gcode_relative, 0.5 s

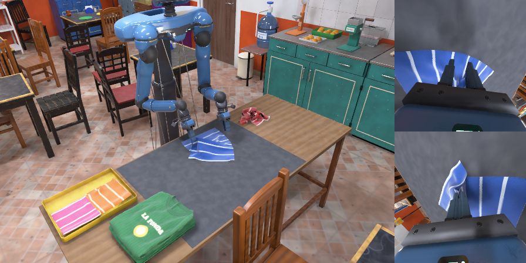R 393 -156 893, 52 -4 -85, -85 6 -52, 3. L 453 85 885, 33 -2 -95, 91 -27 32, 29. Base. Camera 1600 -1104 1981, -64 52 -56, 65 76 -3

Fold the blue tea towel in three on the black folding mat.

T1 G91 G1 X0.0 Y0.0 Z0.0 A0.0 B0.0 C0.0 S1.7
T2 G91 G1 X42.2 Y-21.7 Z-18.1 A2.5 B10.0 C-10.6 S38.0
